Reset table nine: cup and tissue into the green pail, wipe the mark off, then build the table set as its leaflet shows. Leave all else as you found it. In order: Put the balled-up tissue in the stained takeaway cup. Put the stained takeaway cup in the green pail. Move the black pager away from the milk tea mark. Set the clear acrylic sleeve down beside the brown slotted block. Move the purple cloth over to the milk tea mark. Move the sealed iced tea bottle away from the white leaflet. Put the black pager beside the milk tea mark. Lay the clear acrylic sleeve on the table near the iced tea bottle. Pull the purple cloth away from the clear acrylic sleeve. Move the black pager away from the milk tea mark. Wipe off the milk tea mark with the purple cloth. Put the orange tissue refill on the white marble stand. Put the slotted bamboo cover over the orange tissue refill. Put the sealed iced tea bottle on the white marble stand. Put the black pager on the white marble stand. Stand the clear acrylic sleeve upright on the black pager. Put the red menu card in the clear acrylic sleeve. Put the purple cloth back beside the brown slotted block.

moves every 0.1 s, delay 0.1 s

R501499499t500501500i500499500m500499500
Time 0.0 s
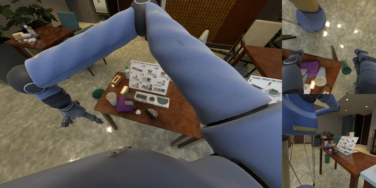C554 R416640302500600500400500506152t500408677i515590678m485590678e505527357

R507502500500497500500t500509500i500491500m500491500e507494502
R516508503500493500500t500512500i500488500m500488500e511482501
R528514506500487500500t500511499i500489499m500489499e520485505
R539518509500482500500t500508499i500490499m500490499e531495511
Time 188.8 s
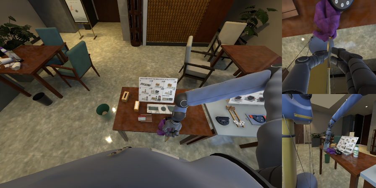C554 R557702301496598482597499476002t500488676i515513678m485513677e657572328

hold
hold
R501503496501499499500
R501508493502497499500
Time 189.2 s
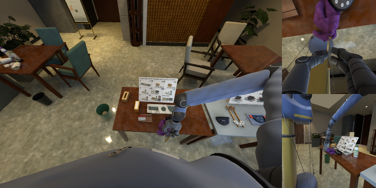C554 R558702301497598482597499476002t500488676i515513678m485513677e657572328

R501511492502497499500
R500511492503497499500
R500511492503497499500
R501510492502497499500e508516489
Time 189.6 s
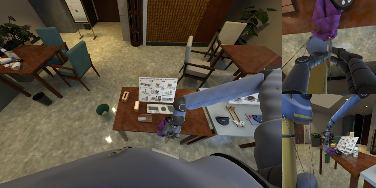C554 R558708298499599485598498480002t500488676i515513678m485513677e656577328

R501511494502498500500e509520483
R501512495502498500500e508519484
R501512495502498499500
R500513496502499499500
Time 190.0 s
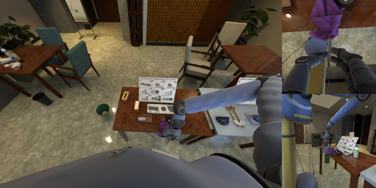C554 R559713296500599488599498484002t500488676i515513677m485513677e657585324

R499513497502498500500
R500512497502498500500
R500511496502499500500
R500511497502499500500
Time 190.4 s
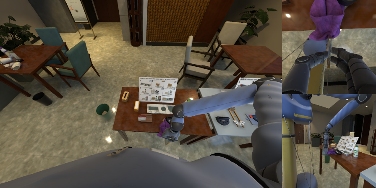C554 R560718295501600490599498486002t500488676i515513677m485513677e657590323

R500507497
hold
hold
hold
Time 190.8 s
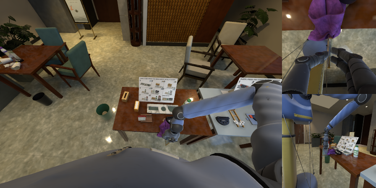C554 R560722294501600492599498487002t500488676i515513677m485513677e657592321

hold
hold
hold
R499503499501499499500
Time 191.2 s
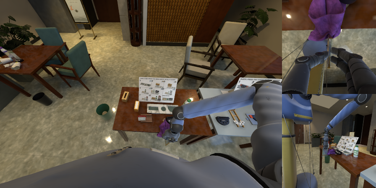C554 R560722294501600492599498487002t500488676i515512677m485513677e657592321

R499507498
R499509498501499500500
R499509498t500520490i500483493m500483492
R500510497501500500500
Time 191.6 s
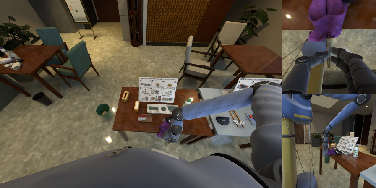C554 R560725294501600493599498488002t500488676i515512677m485513677e656595321

R500510498
R499509498501499500500
R499508498501499500500e499502498
R499505498e501500498
